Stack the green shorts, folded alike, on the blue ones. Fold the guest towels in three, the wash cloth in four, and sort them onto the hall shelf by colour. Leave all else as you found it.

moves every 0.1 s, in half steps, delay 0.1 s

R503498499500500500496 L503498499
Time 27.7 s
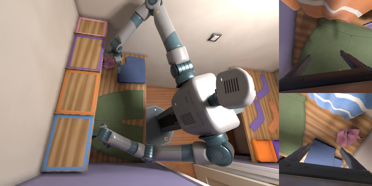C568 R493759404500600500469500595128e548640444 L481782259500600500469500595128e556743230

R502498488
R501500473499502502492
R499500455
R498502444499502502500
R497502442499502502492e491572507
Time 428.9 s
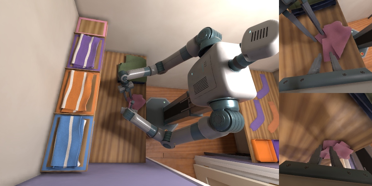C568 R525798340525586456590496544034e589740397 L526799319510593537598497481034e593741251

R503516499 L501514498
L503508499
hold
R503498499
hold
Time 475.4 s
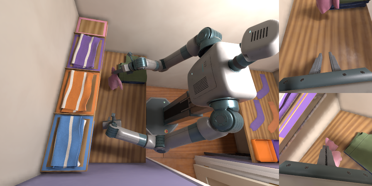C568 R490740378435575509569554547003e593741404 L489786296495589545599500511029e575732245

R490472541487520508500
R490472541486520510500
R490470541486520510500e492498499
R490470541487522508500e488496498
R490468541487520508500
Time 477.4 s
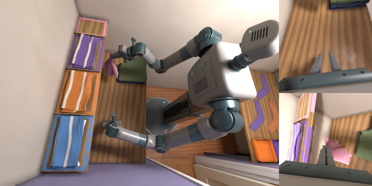C568 R483724401429568517569572499003e588740399 L489786296495589545599500511029e575732245

hold
hold
R505498493504496499500
R503498484509492499500
R506500472515486499500e497498514
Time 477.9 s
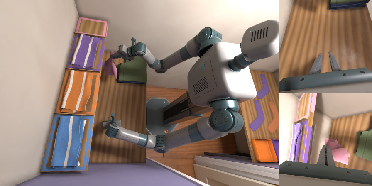C568 R483724401429568517569572500003e588740399 L489786296495589545599500511029e575732245

R506500464520480498500
R510500459522478497500
R513500458522476497500
R515502459522476497500
R515502457522476497500
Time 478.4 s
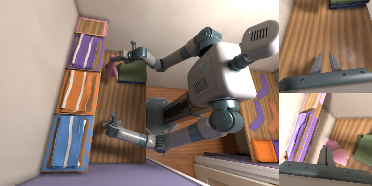C568 R484724394428567517569570518003e589740402 L489786296495589545599500511029e575732245

R517502457522476497500
R518502455522478497500
R518504455522478497500e500498513
R519504454522478497500e497496514
R521504452522476497500
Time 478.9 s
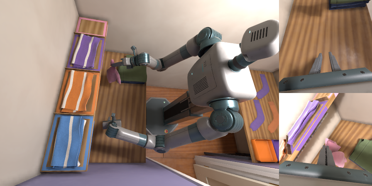C568 R488725383426565516564562544003e590740405 L489786296495589545599500511029e575732245

R522504449520476497500
R524506449522476499500
R526506450521478501500
R530508451521478501500
R534508451520478503500
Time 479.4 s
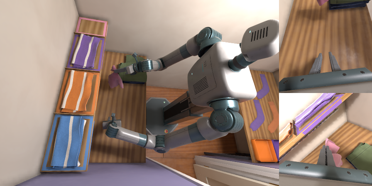C568 R492727371424564513555552565003e590740406 L489786296495589545599500511029e575732245

R540510446520478503500e509504503
R543512443520480503500e511504500
R546512442520480503500e510504495
R548514441521480501500e513504494
R550516443520478503500e515506495
